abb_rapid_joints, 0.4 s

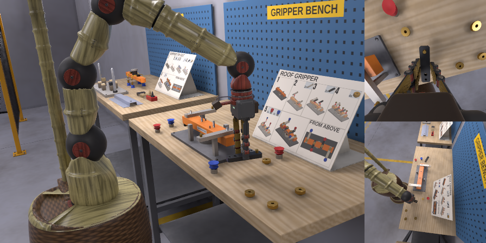R joints 26 2 21 101 0 55 -10, 483 -220 82, 0 0 -100, -27 -96 0, 27. Torso joints 80. Base. Camera -117 -1114 521, 39 88 -29, 90 -43 -8
MoveAbsJ [26.1,2.2,21.3,101.2,0.3,55.2,-10.4], vmax, fine, tool0;
g_MoveTo 27.4;
Set_torso [79.6];
Set_base [0.0,0.0,0.0];

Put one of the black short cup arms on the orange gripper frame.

MoveAbsJ [17.9,0.0,19.2,100.5,0.1,60.2,-6.4], vmax, fine, tool0;
g_MoveTo 15.5;
